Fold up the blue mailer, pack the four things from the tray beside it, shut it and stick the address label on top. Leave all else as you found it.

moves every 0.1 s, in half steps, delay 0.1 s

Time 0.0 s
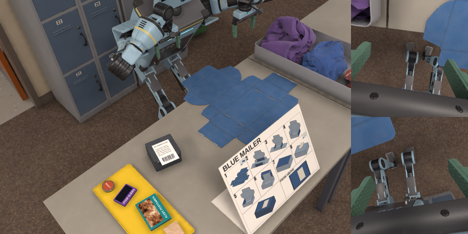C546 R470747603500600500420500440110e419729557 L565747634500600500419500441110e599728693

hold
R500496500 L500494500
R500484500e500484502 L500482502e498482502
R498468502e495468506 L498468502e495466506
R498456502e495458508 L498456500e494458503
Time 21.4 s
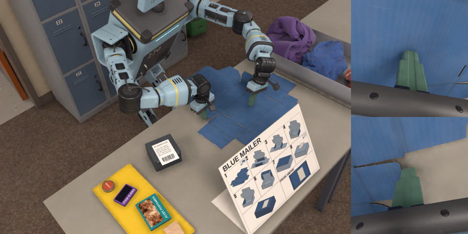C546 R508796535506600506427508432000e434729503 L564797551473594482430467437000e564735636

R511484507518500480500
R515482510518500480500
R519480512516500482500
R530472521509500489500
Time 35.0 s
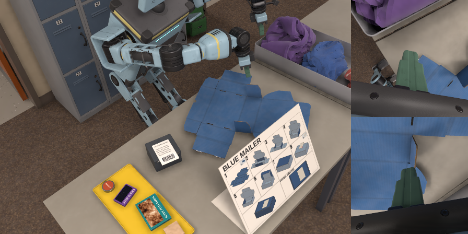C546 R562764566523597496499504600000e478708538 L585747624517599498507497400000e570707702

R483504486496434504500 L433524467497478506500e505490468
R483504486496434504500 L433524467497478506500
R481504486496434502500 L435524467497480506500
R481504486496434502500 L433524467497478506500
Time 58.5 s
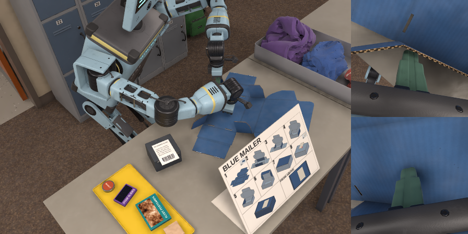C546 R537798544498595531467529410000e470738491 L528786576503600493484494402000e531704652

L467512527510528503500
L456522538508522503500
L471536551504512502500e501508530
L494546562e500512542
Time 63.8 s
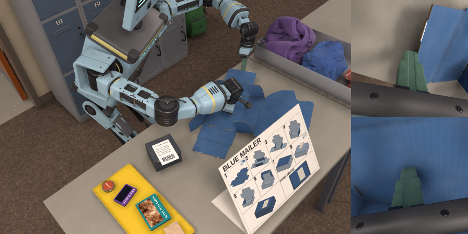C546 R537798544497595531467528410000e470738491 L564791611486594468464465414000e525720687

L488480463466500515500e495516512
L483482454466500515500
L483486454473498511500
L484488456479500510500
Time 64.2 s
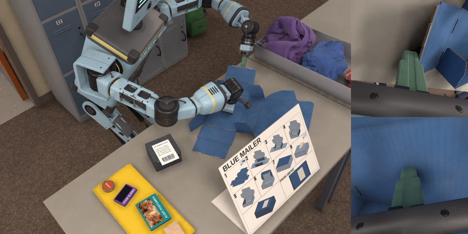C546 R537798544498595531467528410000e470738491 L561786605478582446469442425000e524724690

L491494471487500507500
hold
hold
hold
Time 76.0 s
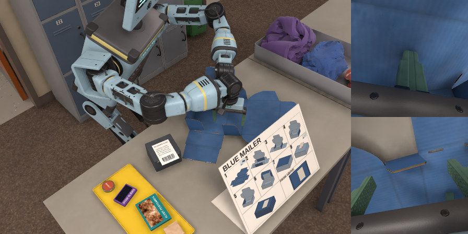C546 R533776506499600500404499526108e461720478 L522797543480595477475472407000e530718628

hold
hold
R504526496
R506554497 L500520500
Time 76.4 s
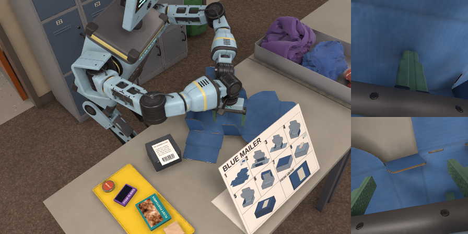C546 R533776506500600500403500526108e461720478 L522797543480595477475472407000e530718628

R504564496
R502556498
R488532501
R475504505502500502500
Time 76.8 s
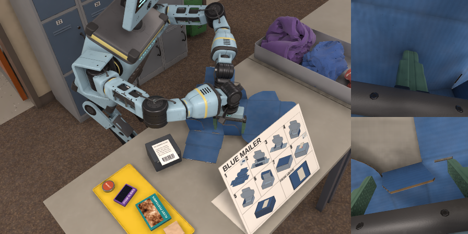C546 R533789506500600500403500526108e461726478 L522797543480595477475472407000e530718628

R473478505505500513500
R475466505507500525500
R475462509509500529500
R469464509507500527500
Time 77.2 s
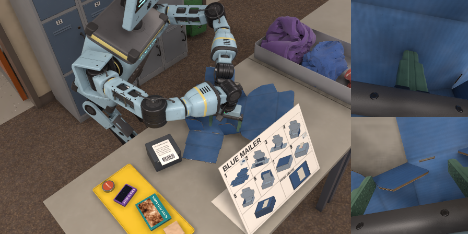C546 R528783507488599504404488526109e461724477 L522797543480595477475472407000e530718628

R463474508e493482493
R457484510e478482478
R453492511498500498500
R453498511498500496500
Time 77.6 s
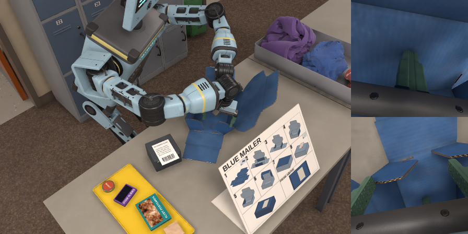C546 R520777509481598505405480526109e459720476 L522797543480595477475472407000e530718628

R451504511502500504500
R450510513505500513500
R459512510504500517500
R469514507504500517500
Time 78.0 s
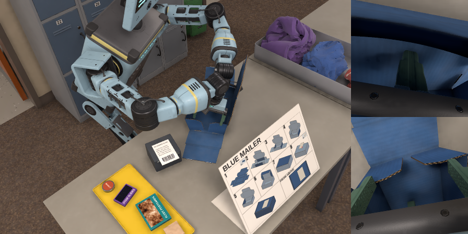C546 R510776512480598506406479526108e453720471 L522797543480595477475472407000e530718628

R477516506504498517500
R479520504503498510500
R482536502494500483500
R484546500488500461496
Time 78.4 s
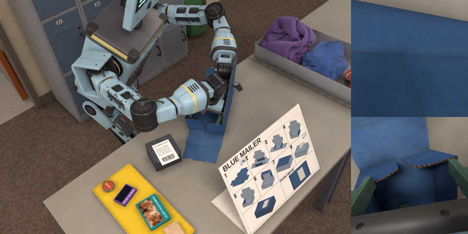C546 R507777513479598506406478526109e452720470 L522797543480595477475472407000e530718628

R490536499491500469500
R498522498497500490506 L502512500
R508524497498500496514 L502470502
L501422510500500498500e500448520
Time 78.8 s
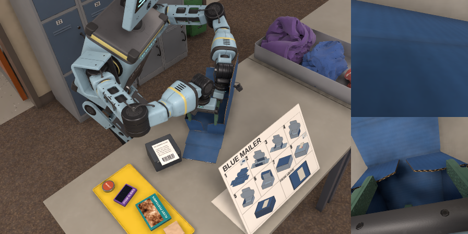C546 R506780513499600501403498526104e445721465 L522796543480595477475473407000e530718628

R500524498 L501394528501498492500e498422540
R498526498498500500497 L501400548503498488500e494418554
L505410565503496486500e491422567
R498524500 L508422579503496486500e489434583
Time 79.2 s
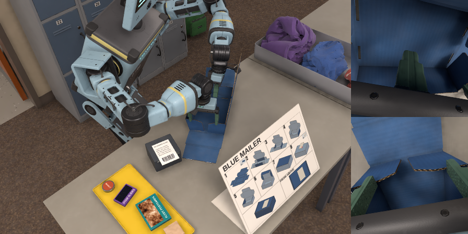C546 R506779513500600501403500526105e445721465 L522775551487597478474475407000e529703636

R498524500 L515444592499498492500e492458600
L522470601494498497500e492484614
L529486608492500501500e491508630
R498524500500500500500 L531496608492500503500e485524627
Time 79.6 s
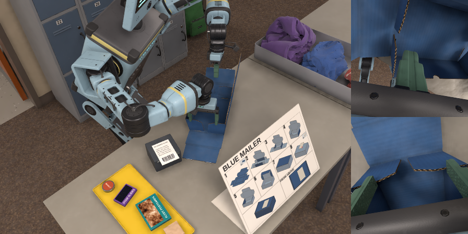C546 R506779513500600501403500526105e445721465 L525764570494597476475475406000e527693658

L531504608492500503500e475530626
L529512606490500503500e467542621
L528526601485500505500e460554616
L525544589481502506500e455564606
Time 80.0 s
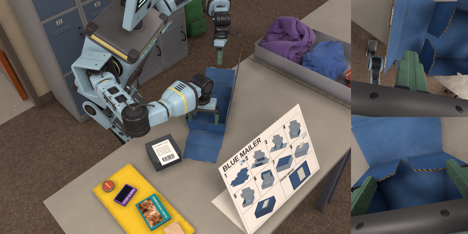C546 R506779513500600501403500526105e445721465 L532765597492594466476465409000e522700686

L518572562475502509500e462570578
L509592527467500511500e472572553
L498594484465498510500e490560521
L489580453467498509500e513546487
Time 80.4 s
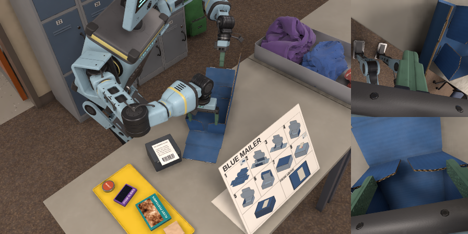C546 R506779513500600501403499526105e445721465 L535782608485583447478445419000e513716705

L492546461479500506500
L498516484
hold
hold
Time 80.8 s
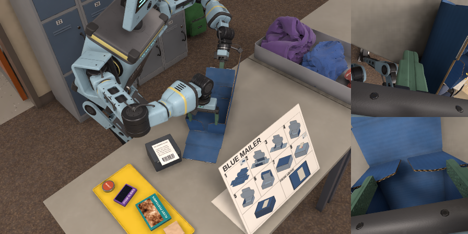C546 R506779513500600501403500526105e445721465 L533790601483576437480435427000e515722703

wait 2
L498500498
hold
L500500498
hold
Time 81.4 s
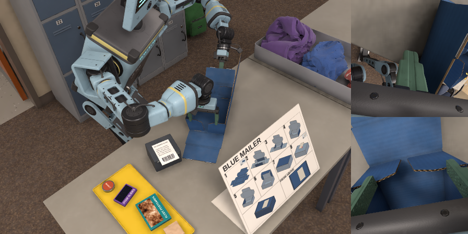C546 R506779513500600501403500526105e445721465 L533790601483576437480435427000e515722703

hold
L495498473500500500517
L487494450500500500529
L488490457498500500500
L495484471496500502527
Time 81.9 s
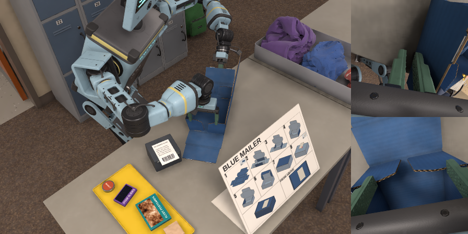C546 R506779513500600501403499526105e445721465 L531789595483576437480435427019e518721699

L495480471496500502500
L494476465494500501504
L489472451492500503500e517488472
Re500504500 L486472440492500503506
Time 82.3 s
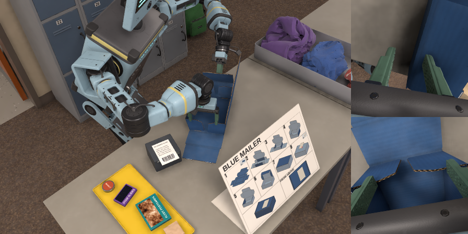C546 R506779513500600501403499526105e445721465 L529784588482572433481431430042e520720696

L486478438
R498524498500500500485 L488486444
L488494459504500498500
R496524500498500502478 L493496469508500497495
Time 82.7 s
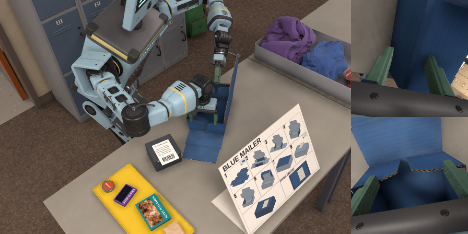C546 R506780513499600501403499526090e445720465 L526779576481571432481429432048e525716687

R494522499500500504500 L493498475508500497500
R494520499501500506482 L495500475508500497494
R494522501503500510500 L493502473510500499500
R492524503505498515500 L495504473512500497509
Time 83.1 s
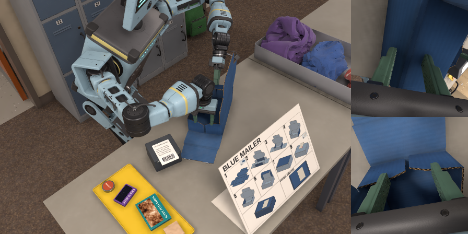C546 R507781513498600501404498527060e445721465 L525778571483575436480434428039e527711679

L494506477519500496500
L496506483525500493512
L497506486529500491500
L499506488531500491508
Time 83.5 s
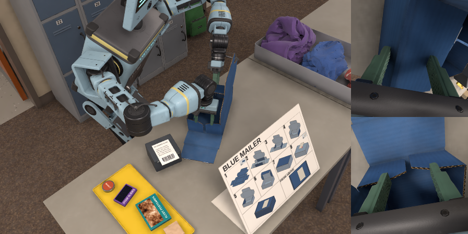C546 R507781513496600502404495526059e446721465 L524779567486585449477447418055e529705668

L499506486529500491500
R488526501501500510500 L499506488527500493500e493464433
L499504492519500496500e494478457
Le498492484
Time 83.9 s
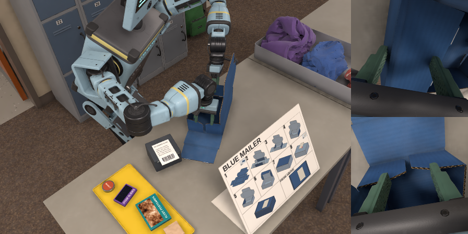C546 R507781513496600502404495526059e446721466 L523780565491594468475466409064e528697654

hold
hold
L500516498517500496494
L502530500533500491484
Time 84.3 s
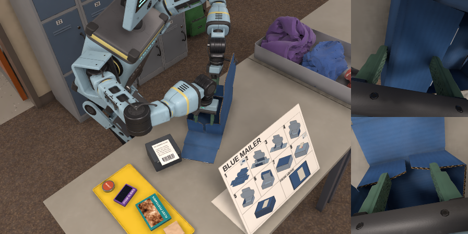C546 R507781513496600502404495526059e446721466 L523780565492595470475469408064e528696651

L502536502535500490500
L502536502529500491486
L503534506519500496500
L501528506506500499500
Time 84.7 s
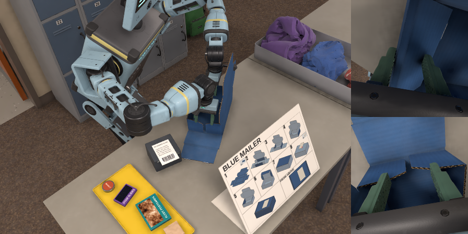C546 R507781513496600502404496526059e446721466 L524786566499600495473495404039e526693637

L501520506502498500500
hold
L500502500
hold
L500502500502502500496
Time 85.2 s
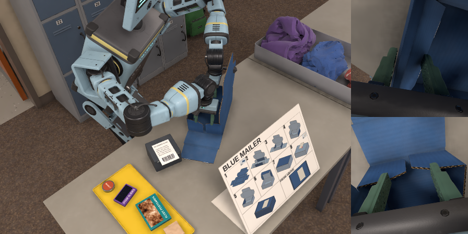C546 R507781513496600502404496526059e446721466 L524789567500600497474497403037e526695635

L498510502504502500500
L494520501506502499492
L496526502
L498528502502502500490
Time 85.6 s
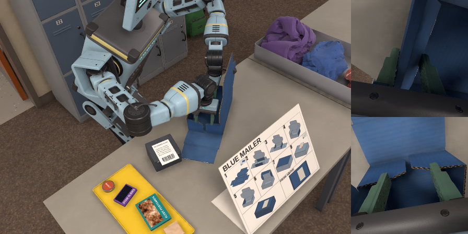C546 R507781513496600502404496526059e446721466 L523790568500600499473499404030e526696634

L501520506502500500489
L501510506500500500486
L501508510
R490526501503500510508 L503508512502500500490
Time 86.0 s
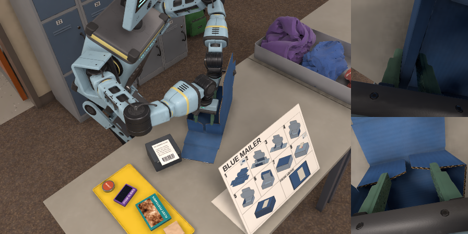C546 R507781513496600502404496526059e446721466 L523793568500600499472499404021e527697634

R492526499 L503508510504498500490
R494526497501500510500 L503508508504498498500e502506500
L504508502497500486500e503506506
L508508499493500471496e502502504
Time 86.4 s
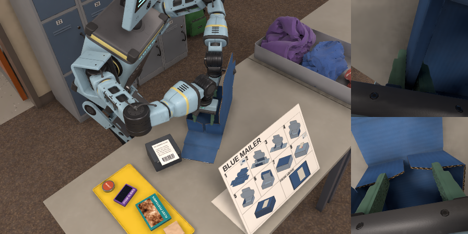C546 R506780513495600502404494526065e446721466 L524793570501600499472499404011e527697635

L510506497492500463500e498498496
L511504495490500461500e501504494
L513502495490498461500e497500486
L511502495490498465500
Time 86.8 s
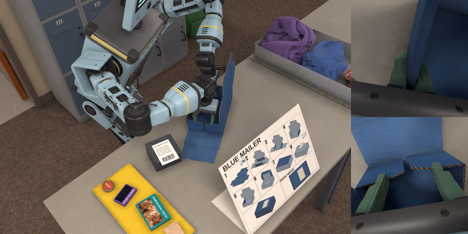C546 R506780513494600502404494526065e447721466 L525793570526596492472500404009e527697636

L506510497492500477500
L504522496497500490500
L502532498
L502536498
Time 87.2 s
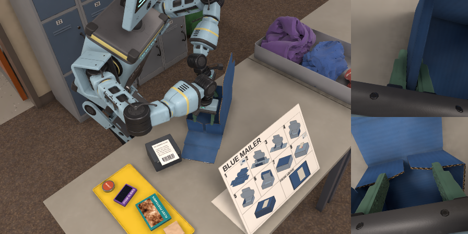C546 R506780513494600502404494526065e447721466 L526794569542590487472500404009e527698632

L502534498
hold
hold
L504528498500500498500
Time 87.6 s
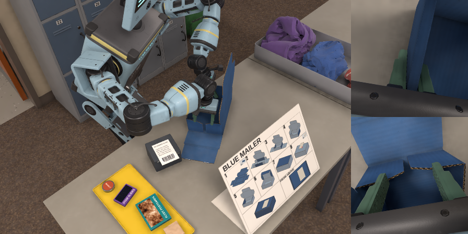C546 R506780513494600502404494526066e447721466 L526795569541590488472500404009e527699632

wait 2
L504514496
L504504496
L504500496
L504502496
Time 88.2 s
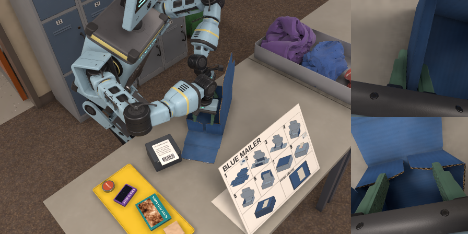C546 R506780513494600502404494526066e447721466 L526795569540591488472500404009e527699633

L504508496
L504514496
L504522496
L504528496
hold
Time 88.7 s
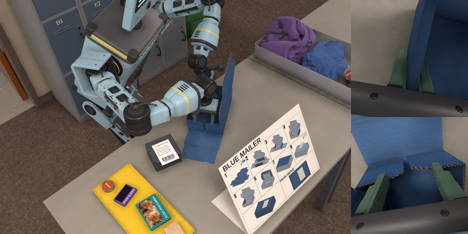C546 R506780513494600502404494526066e447721466 L526795569541591488472500404009e527699633

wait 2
R502524496501500506506 L504514496
R505522494 L504504496e497496492
L504500496e495492491
L504502496
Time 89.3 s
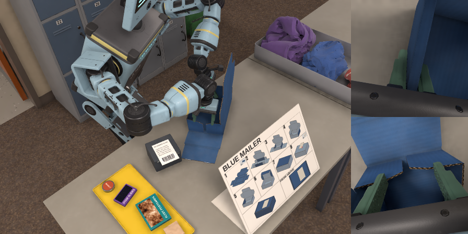C546 R506780513494600502404494526069e447721466 L526795569540591488473500404009e527698632

L504508498
R502522496 L504514498
L504522498
L504528498
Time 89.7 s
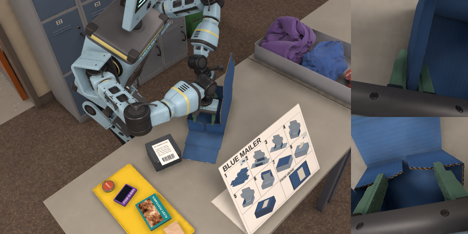C546 R507780513494600502404494526070e447721466 L526795569541591488473500404009e527698632

hold
L504528498
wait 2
L502510498500502496495
L502494498501502494514
L504488500507502489507
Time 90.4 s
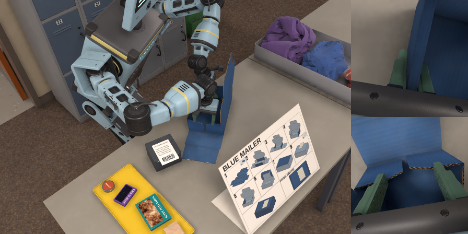C546 R507780513494600502404494526069e447721466 L526795569541591488473500404009e527698632

L504490504516502484508
L505494507520502484500
L507494507518500486500
L506498505511500491500
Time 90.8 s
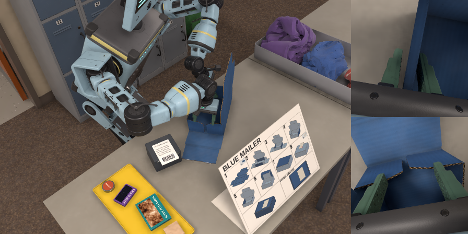C546 R507780513494600502404494526070e447721466 L526793570549587496472512405024e524696626

L504504502
L504512502
L502518500
L502522502
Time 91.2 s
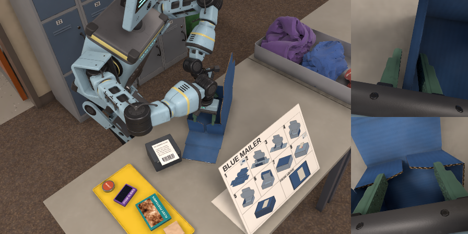C546 R507780513494600502404494526070e447721466 L527793571552585500473517405025e523696623

L502526502
L504526502
hold
hold
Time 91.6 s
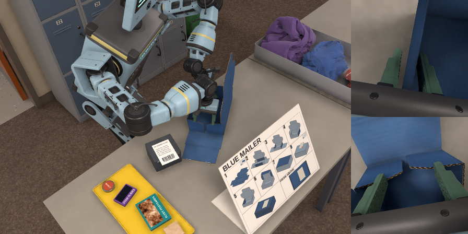C546 R507780513494600502404494526070e447721466 L526794571551586500472516405024e524697624

R502514498
R502506498502500504500
R504498498502500502500
R506492499500500500500
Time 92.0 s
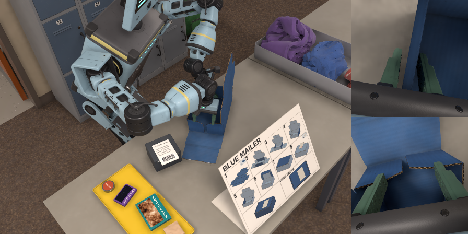C546 R507780513494600503404493526071e447721466 L526794571550587500472516405024e524697624

R504492500 L506510503
L506506503
L506514501e496506483
L506522501
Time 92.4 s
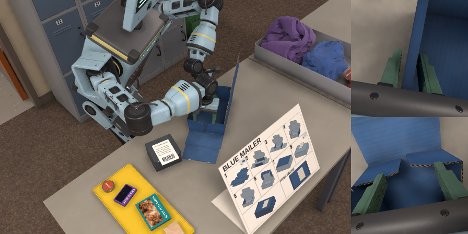C546 R507779513494600503404494526072e447720466 L526794571550586500472517405024e523697624

L506524503
hold
hold
hold
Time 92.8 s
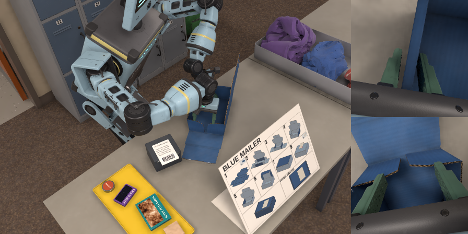C546 R507779513494600503404493526072e447720466 L526794571550586500472517405024e523696623

R503466492500492500494 L504518500496498498496
R500436482500482498478 L504516498494498499492
R495450469500470496500 L504514498492498499500
R494482459500460496479 L504512498492498501491
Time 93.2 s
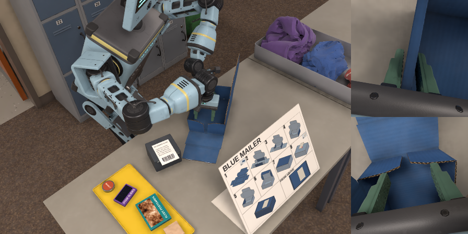C546 R507771511495600502402494519053e446717466 L526795570549587498473514405018e524696624

R495500455500456498500 L504508498494500501491
R493506455500454498481e473498485 L504506498494500501500
R493510453500452496500 L502504498494500503500
R493510455500454496481 L500502498496500504494
